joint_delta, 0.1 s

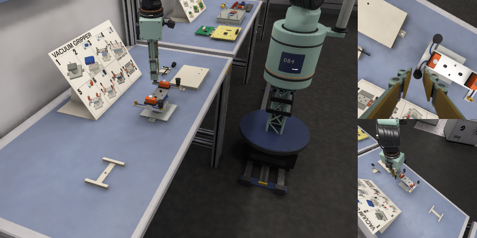R joints 34 51 73 -2 57 36, 802 -540 131, -3 -1 -100, 93 36 -3, 32. Torso joints 155. Base. Camera 1777 -50 682, -75 -29 -59, -36 93 0

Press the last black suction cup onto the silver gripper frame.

R507480516512491532500 B500500500
